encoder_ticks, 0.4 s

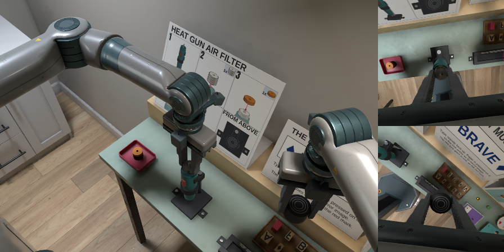R joints 99 68 -90 116 -84 96 -154, 510 -404 284, 0 0 -100, 37 -93 0, 51. L joints 89 1 -88 96 88 -92 86, 508 -124 216, 0 0 -100, -15 -99 0, 33. Torso joints 763. Camera 125 -387 923, 53 37 -76, 57 -82 0
3177,2827,1019,3367,1094,3137,297,51,3056,2064,1042,3144,3053,1007,3030,33,763

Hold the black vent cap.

3177,2827,1019,3367,1094,3137,297,41,3054,2065,1041,3144,3052,1008,3030,48,763
